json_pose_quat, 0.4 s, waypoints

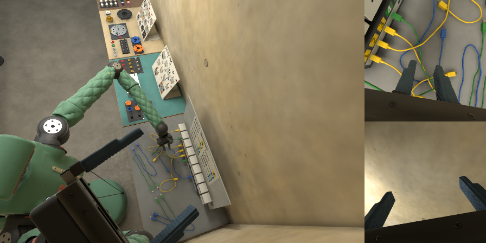R 635 -121 2211, 77 64 0, 59 -72 -36, 110. L 668 330 1021, 21 -36 -91, -86 -51 0, 31. Base. Camera 636 -172 2463, 9 45 -89, 100 -1 10
{"right": {"position": [0.635, -0.121, 2.211], "rotation": [0.358, -0.698, -0.113, -0.610], "gripper": 0.110}, "left": {"position": [0.668, 0.330, 1.021], "rotation": [0.105, 0.848, -0.485, 0.187], "gripper": 0.031}, "base": [0.000, 0.000, 0.000]}

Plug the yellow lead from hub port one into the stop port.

{"left": {"position": [0.635, 0.323, 1.010], "rotation": [0.137, 0.701, -0.686, 0.138]}}
